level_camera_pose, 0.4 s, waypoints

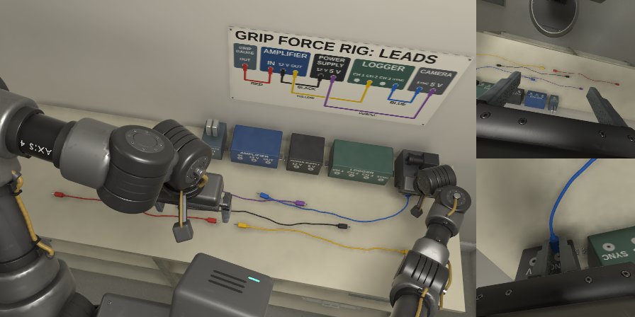R 534 1188 518, 4 97 25, -98 0 18, 13. L -85 688 266, 0 100 0, -98 0 18, 110. Base. Camera 1235, 0 88 47, 100 1 0
R634797379504597525402500518013 L479672316500600500402500518110 B500500500

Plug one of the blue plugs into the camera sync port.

R634797381504597525402500518008 L479672317
